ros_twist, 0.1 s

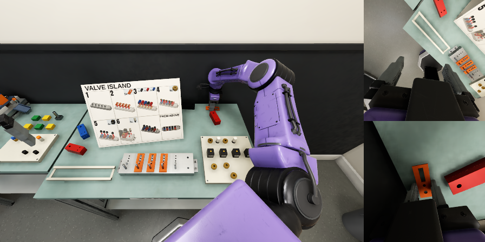R 538 -554 13, 0 0 -100, -79 62 0, 32. L 514 224 295, 0 0 -100, 0 -100 0, 94. Base. Head -34 49. Camera 115 -45 606, 55 -37 -75, -56 -83 0

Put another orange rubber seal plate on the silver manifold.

right_twist: {linear: {x: 0.001, y: -0.001, z: 0.038}, angular: {x: 0.00, y: 0.00, z: 0.00}}
right_gripper: {position: 0.029}
left_twist: {linear: {x: 0.000, y: 0.000, z: 0.000}, angular: {x: 0.00, y: 0.00, z: 0.00}}
left_gripper: {position: 0.094}
cmd_vel: {linear: {x: 0.000, y: 0.000}, angular: {z: 0.00}}
head: {pan: 0.00, tilt: 0.00}
